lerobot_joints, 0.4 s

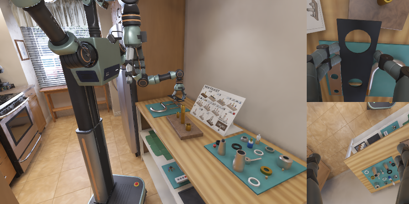R joints 5 139 119 -43 74 109, 379 -365 1403, 0 0 -100, 0 100 0, 126, tips 0 -75 146, 12 74 147, -12 74 147. L joints 25 24 77 23 -103 21, 536 408 1019, 0 -1 -100, -90 -44 0, 54, tips 0 35 145, 12 -36 146, -12 -37 146. Torso joints 913. Base. Camera 524 -860 1498, -16 92 -37, 99 16 -5
{"right_j1.pos": 5.2, "right_j2.pos": 139.1, "right_j3.pos": 118.7, "right_j4.pos": -42.8, "right_j5.pos": 73.6, "right_j6.pos": 109.1, "right_grip.pos": 100, "right_thumb_x.pos": 0.0, "right_thumb_y.pos": -74.9, "right_thumb_z.pos": 145.6, "right_index_x.pos": 11.5, "right_index_y.pos": 73.6, "right_index_z.pos": 146.7, "right_middle_x.pos": -11.5, "right_middle_y.pos": 73.6, "right_middle_z.pos": 146.7, "left_j1.pos": 25.2, "left_j2.pos": 24.0, "left_j3.pos": 76.8, "left_j4.pos": 22.6, "left_j5.pos": -103.0, "left_j6.pos": 21.0, "left_grip.pos": 43, "left_thumb_x.pos": 0.0, "left_thumb_y.pos": 34.7, "left_thumb_z.pos": 145.2, "left_index_x.pos": 11.5, "left_index_y.pos": -36.3, "left_index_z.pos": 146.3, "left_middle_x.pos": -11.5, "left_middle_y.pos": -36.6, "left_middle_z.pos": 146.4, "t1.pos": 912.9, "forward.pos": 0.0, "left.pos": 0.0, "turn_left.pos": 0.0}

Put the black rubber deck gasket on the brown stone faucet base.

{"right_j1.pos": 5.3, "right_j2.pos": 139.0, "right_j3.pos": 118.7, "right_j4.pos": -42.8, "right_j5.pos": 73.7, "right_j6.pos": 109.1, "right_grip.pos": 100, "right_thumb_x.pos": 0.0, "right_thumb_y.pos": -74.9, "right_thumb_z.pos": 145.6, "right_index_x.pos": 11.5, "right_index_y.pos": 73.6, "right_index_z.pos": 146.8, "right_middle_x.pos": -11.5, "right_middle_y.pos": 73.6, "right_middle_z.pos": 146.8, "left_j1.pos": 29.5, "left_j2.pos": 17.4, "left_j3.pos": 78.7, "left_j4.pos": 15.7, "left_j5.pos": -108.9, "left_j6.pos": 22.8, "left_grip.pos": 31, "left_thumb_x.pos": 0.0, "left_thumb_y.pos": 12.9, "left_thumb_z.pos": 139.4, "left_index_x.pos": 11.5, "left_index_y.pos": -16.8, "left_index_z.pos": 142.5, "left_middle_x.pos": -11.5, "left_middle_y.pos": -18.1, "left_middle_z.pos": 142.5, "t1.pos": 912.9, "forward.pos": 0.0, "left.pos": -0.1, "turn_left.pos": 0.0}
